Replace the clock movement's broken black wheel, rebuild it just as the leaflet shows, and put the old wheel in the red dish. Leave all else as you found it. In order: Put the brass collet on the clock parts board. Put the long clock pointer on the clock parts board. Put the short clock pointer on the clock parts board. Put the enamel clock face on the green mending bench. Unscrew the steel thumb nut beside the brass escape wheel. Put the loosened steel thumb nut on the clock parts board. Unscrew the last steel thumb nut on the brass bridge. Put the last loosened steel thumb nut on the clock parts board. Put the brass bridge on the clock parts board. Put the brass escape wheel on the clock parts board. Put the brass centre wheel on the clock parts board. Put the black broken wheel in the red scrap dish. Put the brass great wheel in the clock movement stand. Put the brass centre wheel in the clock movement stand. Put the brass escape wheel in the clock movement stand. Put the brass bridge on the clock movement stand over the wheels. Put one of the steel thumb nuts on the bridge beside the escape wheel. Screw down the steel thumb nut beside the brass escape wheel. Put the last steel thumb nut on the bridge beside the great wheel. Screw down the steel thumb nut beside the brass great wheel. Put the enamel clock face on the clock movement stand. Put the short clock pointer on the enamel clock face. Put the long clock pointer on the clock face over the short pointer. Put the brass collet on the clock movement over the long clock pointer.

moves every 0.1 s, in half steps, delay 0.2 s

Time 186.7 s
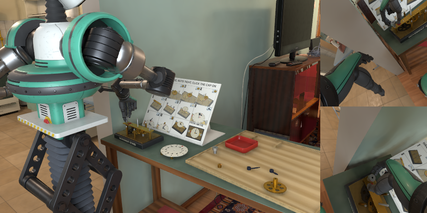C517 R451615598500600502521498598033t515524625i524572626m507571625r490540565l478539559e497554505 L388612595500600500432500427096t515512623i521394624m504394625r487393622l472396602e322557510

R498500499498550499500t499505500i500493500m500495500
R498500499498536499500t499505500i500493500m500495500
R498500499498508499500t500503499i500497499m500499499
R499502497498476499500t502509497i499495498m499496498r500500499l501500498
R501502498498440499500t503516495i498493497m499493497r500500497
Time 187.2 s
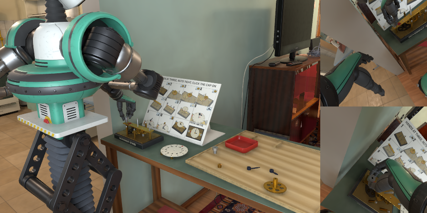C517 R451615599500600502564498577019t515530625i524563627m507565626r490540566l478539560e487556509 L387612595500600500432500427096t515512623i521394624m504394625r487393622l472396602e322557510

R501500498498412499500t502517495i498490497m499492497l501500497e568478477
R501500498500398500500t500517494m500492497r500500497
R500500500499394502500t497516494i499488496r500500497l501500498
R498500499499404502500i498486496m501496499r500500497l500500498e536458497
R498498499499418502500t494514495r500500497l500500498
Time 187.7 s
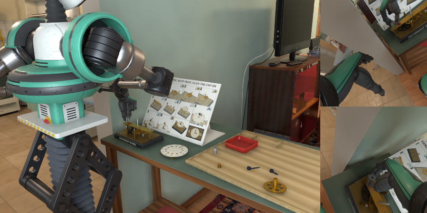C517 R452615598501600501511498599015t519533624i524565626m505561624r490540563l479539557e499552505 L388612595500600500432500427096t515512623i521394624m504394625r487393622l472396602e322557510

R496498500499424502500
R494498499500426500500t490513496i498484495m501500500r500501497l500501498
R492496498500428500500t487514495i499485495m501502500l500501498
R491496495499430502500t494513496i499486496m501504501l500501498
R489496491497434501500t499512496i499484495r500501498l500501498
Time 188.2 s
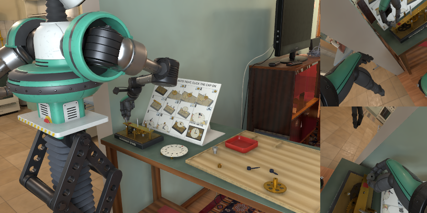C517 R453615599502600502438499579012t518534624i523567627m506556623r490540559l479540554e502545506 L388612595500600500432500427096t515512623i521394624m504394625r487393622l472396602e322557510

R492496491497444501500t504509497m500500501
R494494490499466502500t506510497i498483495m500498500r499501499l500501499
R494490490497486501500t505513496i497483494m500497499r499502499
R494490490t505514496i497483495
hold
